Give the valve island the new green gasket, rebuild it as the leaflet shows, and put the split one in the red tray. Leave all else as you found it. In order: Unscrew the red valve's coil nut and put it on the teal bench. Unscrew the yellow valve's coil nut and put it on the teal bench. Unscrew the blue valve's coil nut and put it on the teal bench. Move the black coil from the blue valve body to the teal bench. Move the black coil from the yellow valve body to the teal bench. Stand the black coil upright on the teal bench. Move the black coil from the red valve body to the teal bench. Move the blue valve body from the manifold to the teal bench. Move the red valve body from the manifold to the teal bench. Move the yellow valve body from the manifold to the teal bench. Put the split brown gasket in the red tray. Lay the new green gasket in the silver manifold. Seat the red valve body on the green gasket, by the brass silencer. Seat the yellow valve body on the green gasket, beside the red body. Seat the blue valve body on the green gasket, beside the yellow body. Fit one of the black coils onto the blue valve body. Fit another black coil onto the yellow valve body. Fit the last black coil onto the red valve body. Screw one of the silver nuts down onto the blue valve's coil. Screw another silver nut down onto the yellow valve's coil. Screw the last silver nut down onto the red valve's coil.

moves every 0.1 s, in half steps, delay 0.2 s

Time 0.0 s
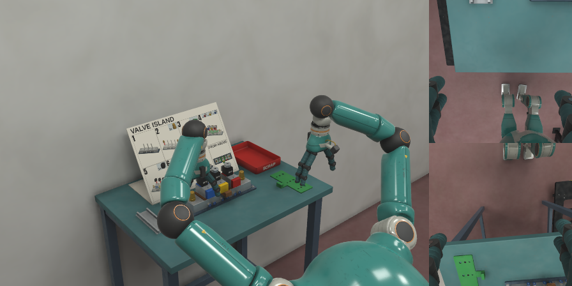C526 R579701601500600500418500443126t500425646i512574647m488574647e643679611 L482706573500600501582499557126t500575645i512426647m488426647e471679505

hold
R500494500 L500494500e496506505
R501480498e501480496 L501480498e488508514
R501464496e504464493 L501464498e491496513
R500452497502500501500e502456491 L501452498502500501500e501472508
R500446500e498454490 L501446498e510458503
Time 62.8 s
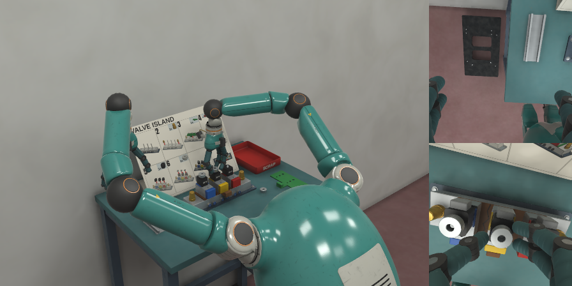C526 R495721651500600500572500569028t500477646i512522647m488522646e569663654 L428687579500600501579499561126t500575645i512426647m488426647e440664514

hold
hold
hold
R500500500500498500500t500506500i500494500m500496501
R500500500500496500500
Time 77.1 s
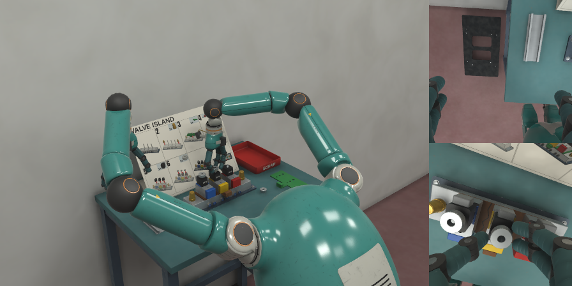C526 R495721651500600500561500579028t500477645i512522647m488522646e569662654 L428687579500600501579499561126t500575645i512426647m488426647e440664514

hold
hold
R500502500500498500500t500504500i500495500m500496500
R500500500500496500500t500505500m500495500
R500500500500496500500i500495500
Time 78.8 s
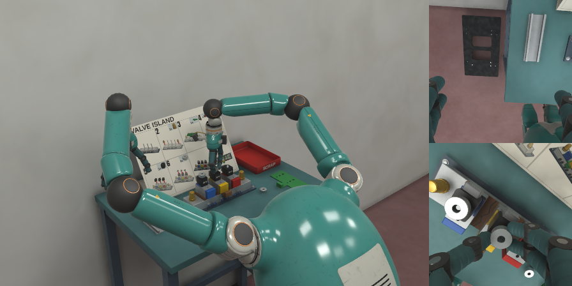C526 R495721651500600500504500600017t500482645i512516646m488515646e569667657 L428687579500600501579499561126t500575645i512426647m488426647e440664514

R500498500502388501500t500515495i500488496m500490497
R497500500502388501500t500515494m500489496e496516507
R497498500500390500500
R498498499500390500500m500490496
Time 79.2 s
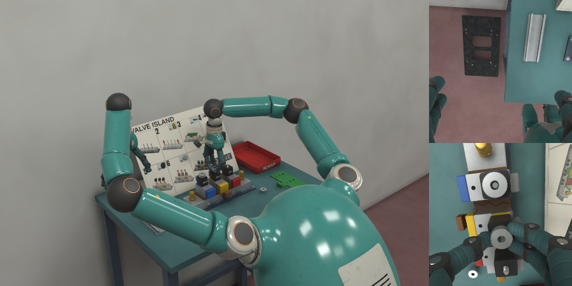C526 R495721651500600500437500577016t500482645i512516646m488515646e569670659 L428687579500600501579499561126t500575645i512426647m488426647e440664514

R498498499500388500500e495516506
R498498499500388500500
R498498499500388500500e495512503
R498498499500388500500
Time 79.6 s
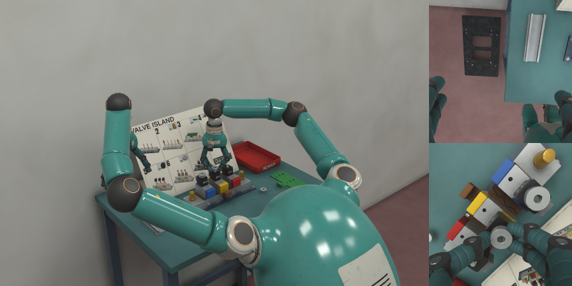C526 R495721651500600500400500495016t500482645i512516646m488515646e567675661 L428687579500600501579499561126t500575645i512426647m488426647e440664514

R498498499500388500500
R500498497500388500500e496514505
R500498497500388500500
R500498497500390500500
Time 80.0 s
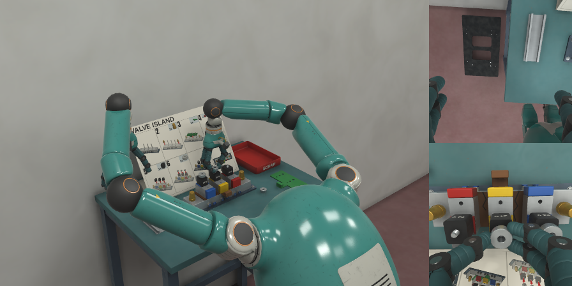C526 R495721651500600500429500429016t500482645i512516646m488515646e567678662 L428687579500600501579499561126t500575645i512426647m488426647e440664514

R500498497500390500500e496510502
R500498497500388500500
R500498497500388500500
R501498498500388500500e500510503
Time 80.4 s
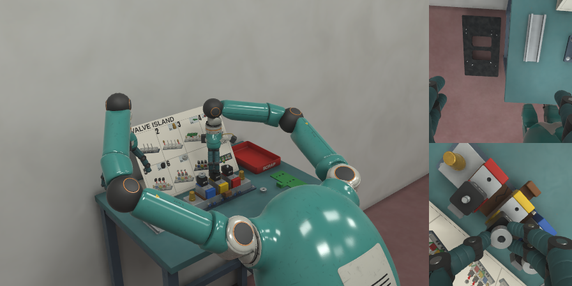C526 R495721651500600500504500400016t500482645i512516646m488515646e566680663 L428687579500600501579499561126t500575645i512426647m488426647e440664514

R501498498500388500500e504492498
R500500500500388500500e504492498
R500500500500396500500
R500496500500436500500
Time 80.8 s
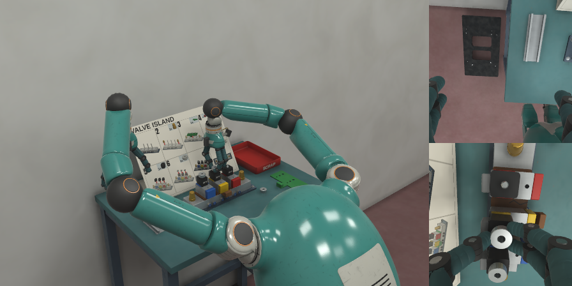C526 R494720651500600500583500445016t500482645i512516646m488515646e565681663 L428687579500600501579499561126t500575645i512426647m488426647e440664514

R500492500500478500500
Rt500513495i500490496m500492497
R500498500t500510496i500491497m500494498
hold
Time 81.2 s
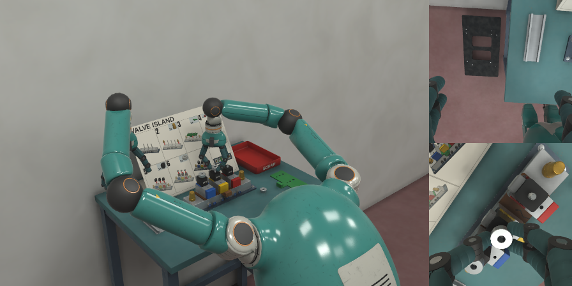C526 R495719651500600500598500481016t500482645i512516646m488515646e565682663 L428687579500600501579499561126t500575645i512426647m488426647e440664514

hold
R500482497
R499466492500504500500
R499468480500532500500e498474487
R496482470500566500500e504458483
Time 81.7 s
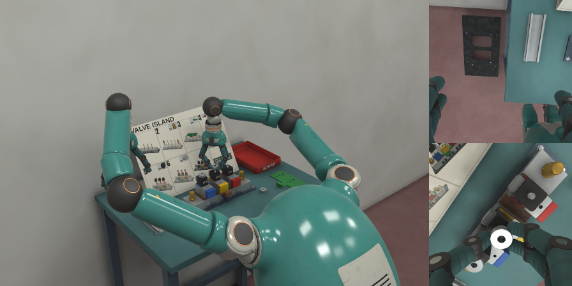C526 R494717650500600500598500480016t500482645i512516646m488515646e564680662 L428687579500600501579499561126t500575645i512426647m488426647e440664514

R497492461500590500500t500511496e503458481
R495498454500602500500t500513495i500489496m500491497e499470483
R495502451500608500500t500514494i500488495m500490496e494474482
R495502448500608500500t500515494e494474482
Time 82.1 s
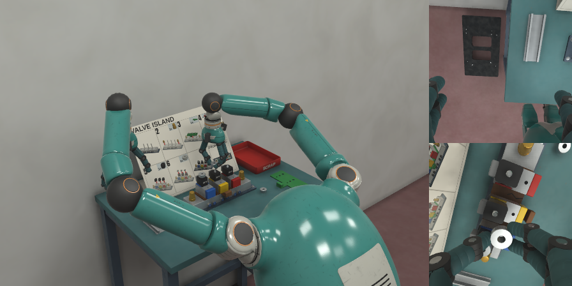C526 R494713643500600500575500434016t500482645i512516646m488515646e564673658 L428687579500600501579499561126t500575645i512426647m488426647e440664514

R496502449498608499500e493474481
R496504452497608500500
R495510456500608500500
R497514461500606500500
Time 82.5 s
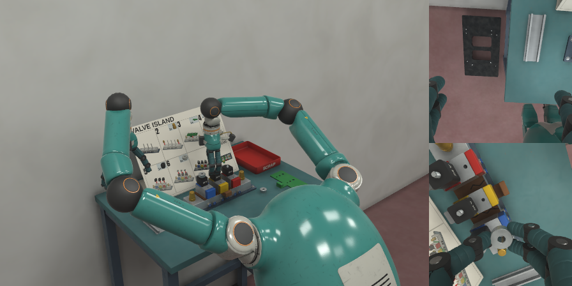C526 R493714632500600500504500400016t500482645i512516646m488515646e563667654 L428687579500600501579499561126t500575645i512426647m488426647e440664514

R496518465498602499500
R496524468498594499500
R498548469500560500500e492496491
R499570470500524500500
